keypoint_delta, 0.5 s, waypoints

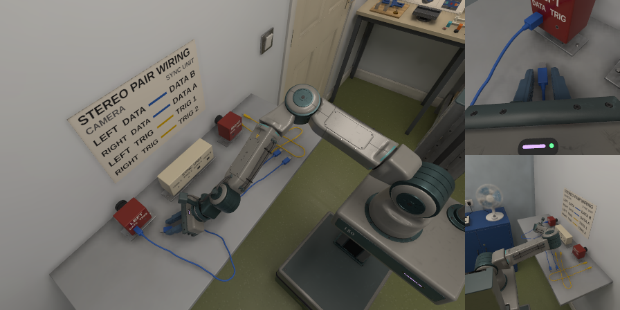R -228 796 327, -81 57 -13, -16 0 99, 26. Base. Camera 821, -3 80 61, 100 4 0

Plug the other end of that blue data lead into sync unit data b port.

R496510500499499501500499501 B500500500
